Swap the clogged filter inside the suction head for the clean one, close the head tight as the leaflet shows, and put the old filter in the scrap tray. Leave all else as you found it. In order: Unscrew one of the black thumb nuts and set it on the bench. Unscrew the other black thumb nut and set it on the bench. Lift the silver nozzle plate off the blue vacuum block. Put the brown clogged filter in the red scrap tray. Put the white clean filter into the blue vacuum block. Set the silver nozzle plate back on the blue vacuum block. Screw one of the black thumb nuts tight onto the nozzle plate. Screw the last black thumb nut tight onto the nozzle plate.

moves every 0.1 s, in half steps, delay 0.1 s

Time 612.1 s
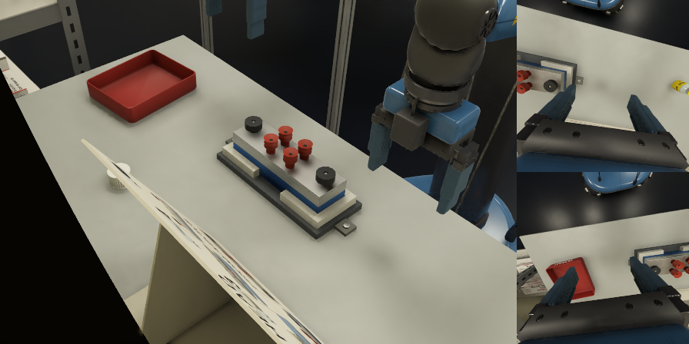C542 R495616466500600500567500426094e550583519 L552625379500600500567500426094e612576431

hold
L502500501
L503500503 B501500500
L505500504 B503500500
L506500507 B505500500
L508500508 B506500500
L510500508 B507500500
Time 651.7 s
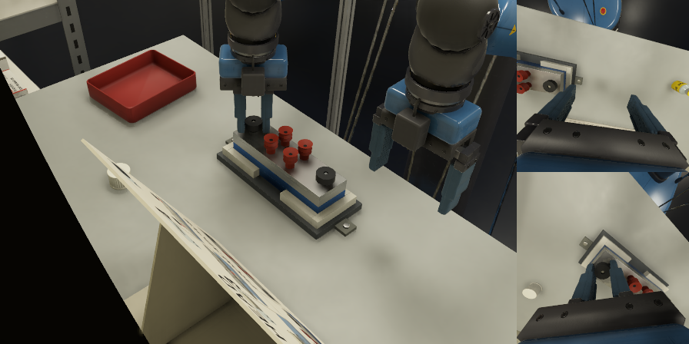C542 R503639426501600500600499499027e537588498 L553625379500600500568500426094e610590429

R500500500500422500500
R500500500500422500500
R500500500500424500500
R500500500500424500500
R500500500500422500500
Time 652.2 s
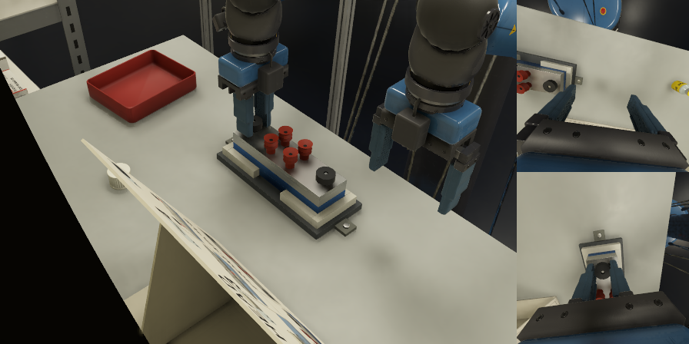C542 R503639426501600500569499573027e537588498 L552625379500600500568500426094e610590429

R500500500500422500500
R500500500500422500500
R500500500500422500500
R499500502500422500500
R499500502500424500500
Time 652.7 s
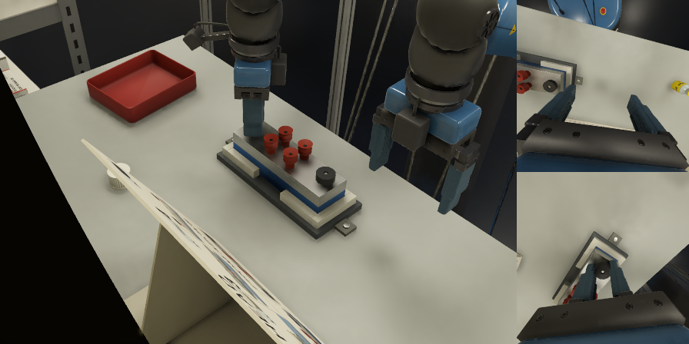C542 R503639426500600501500499600027e537588498 L552625379500600500568500426094e610590429

R500500500500424500500
R500500500500436500500
R500500500500464500500
hold
hold
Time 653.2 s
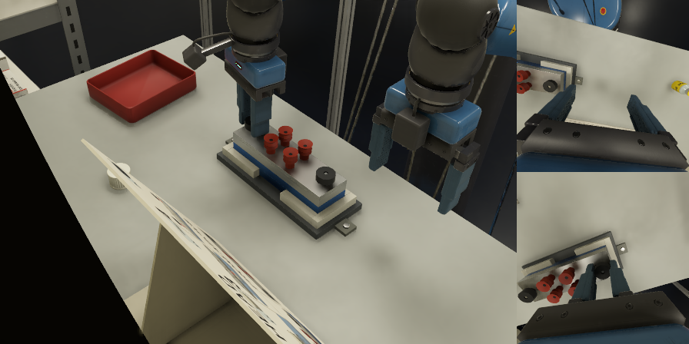C542 R503639426500600501450499586027e537588498 L552625379500600500568500426094e610590429

hold
hold
R500498500
hold
R500496500
hold
R500500500
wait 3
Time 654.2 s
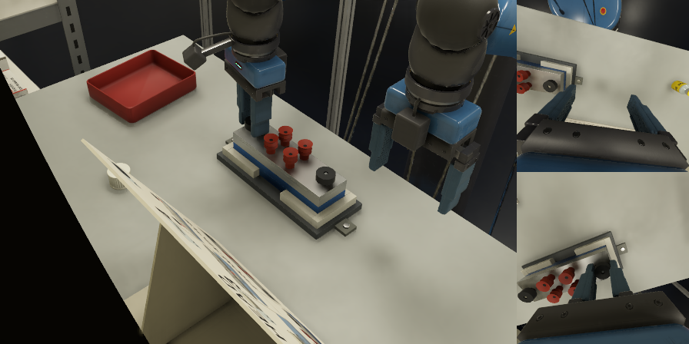C542 R503639426500600501450499587027e537588498 L552625379500600500568500426094e610590429

hold
hold
hold
hold
hold
hold
hold
hold
hold
hold
hold
hold
hold
R500500500500500500515
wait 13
R500498500500510500500
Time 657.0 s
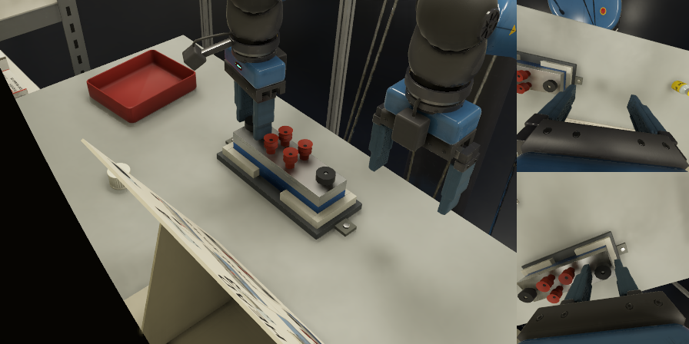C542 R503639426500600501450499587042e537588498 L552625379500600500568500426094e610590429

R500500500500534500500
R500500500500552500500
R500500500500558500500
R500498500500560500500
R500498500500560500500
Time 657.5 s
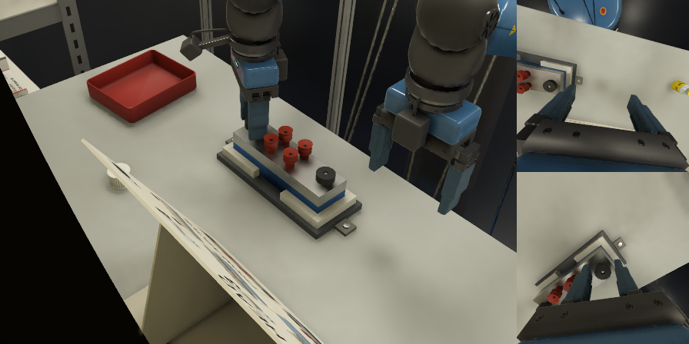C542 R503639426500600501477499597042e537588498 L552625379500600500568500426094e610590429

R500500500500560500500
R500500500500560500500
R500500500500560500500
R499500502500560500500
R501500503500560500500
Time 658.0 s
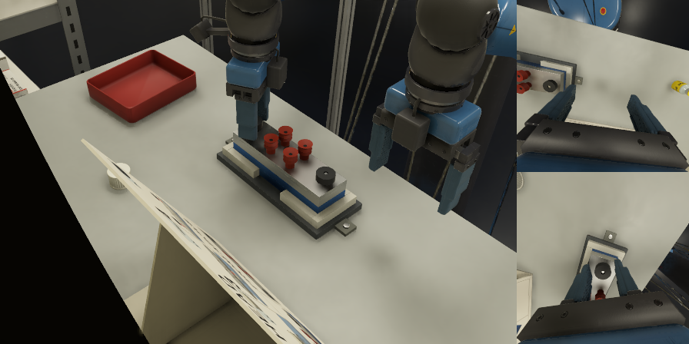C542 R503639426501600500540499592042e537588498 L552625379500600500568500426094e610590429

R502498501500560500500
R500498500500560500500
R500500500500560500500
R500500500500558500500
R500500500500558500500
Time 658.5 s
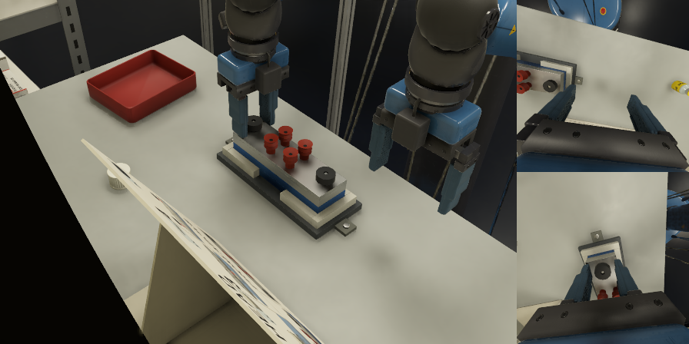C542 R503639426501600500584500555042e537589498 L552625379500600500568500426094e610590429

R500500500500560500500
R500500500500560500500
R500500500500560500500
R500500500500560500500
R500500500501560498500
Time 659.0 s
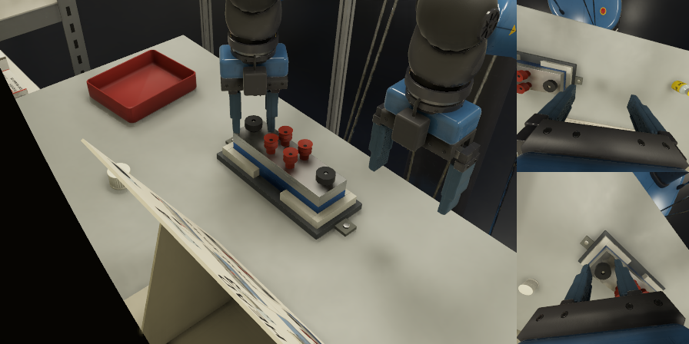C542 R503639426500600500600500500042e537589498 L552625379500600500568500426094e610590429

R500498500501560498500
R500498500500560500500
R500500500500560500500
R502500501500560500500
R502498501500560500500
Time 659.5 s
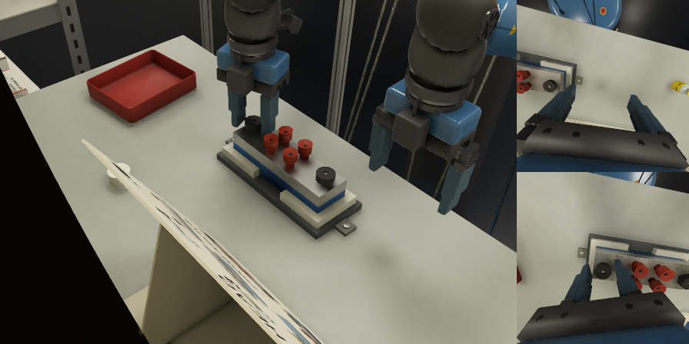C542 R503639426501600499584499445042e537589498 L552625379500600500568500426094e610590429

R500500500500558500500
R500500500500550500500
R500500500500526500500
R500500500500506500500
hold
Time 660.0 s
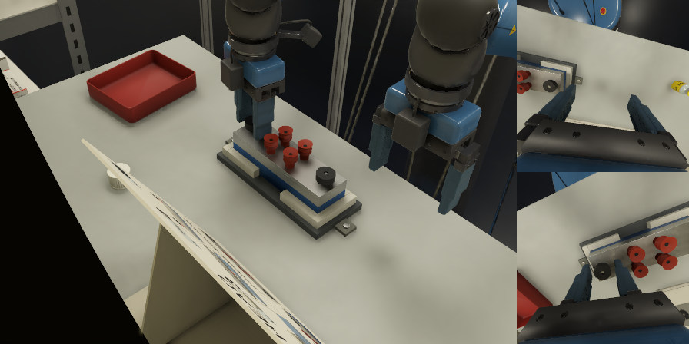C542 R503639426500600499551499414042e537589498 L552625379500600500568500426094e610590429

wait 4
R502498501500500500495
hold
R500500500
hold
R500500500500500500495
hold
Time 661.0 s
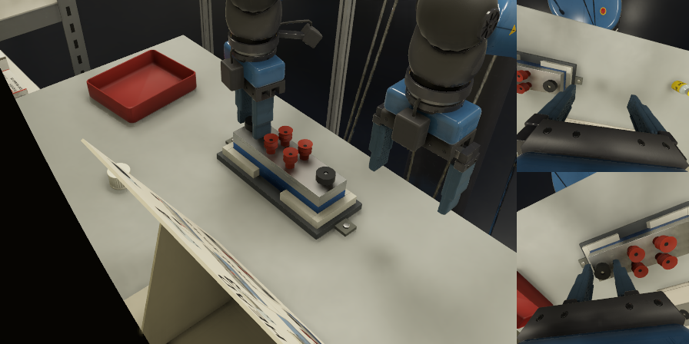C542 R503639426500600499550499414033e537589498 L552625379500600500568500426094e610590429

R500500500500500500495
hold
R500498500500500500495
hold
R500498500500500500495
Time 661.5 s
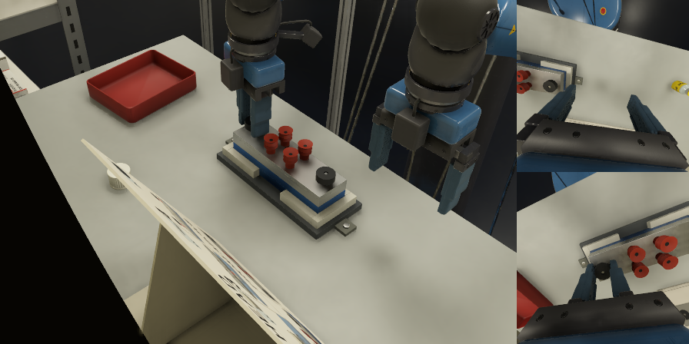C542 R503639426500600499550499414028e537589498 L552625379500600500568500426094e610590429

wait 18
R500498500500488500500
R500498500500458500500
R500498500500432500500
R500498500500424500500
R500498500500424500500
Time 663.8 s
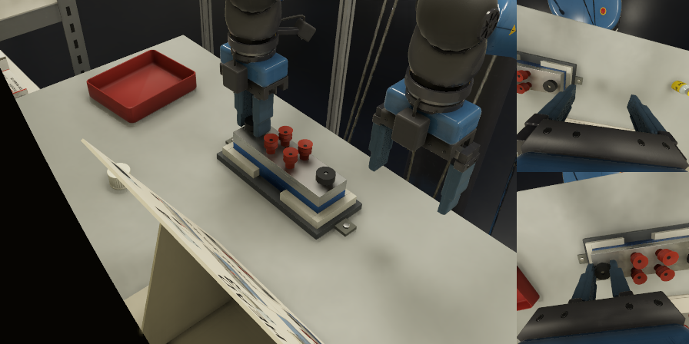C542 R503639426501600500568499427027e537589498 L552625379500600500568500426094e610590429

R500498500500422500500
R500498500500422500500
R500498500500422500500
R500498500500422500500
R500498500500424500500
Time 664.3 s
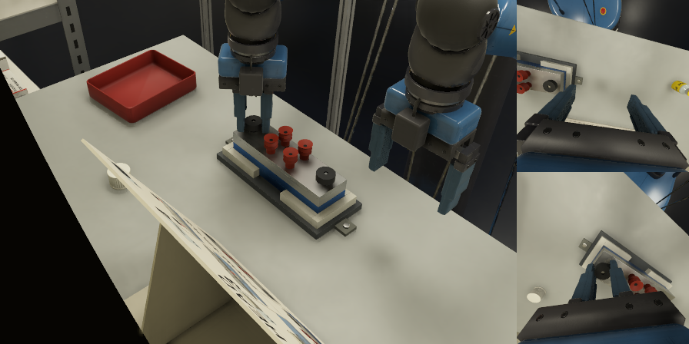C542 R503639426501600500600499500027e537588498 L552625379500600500568500426094e610590429

R500498500500424500500
R500498500500422500500
R500498500500422500500
R500498500500422500500
R500498500500422500500
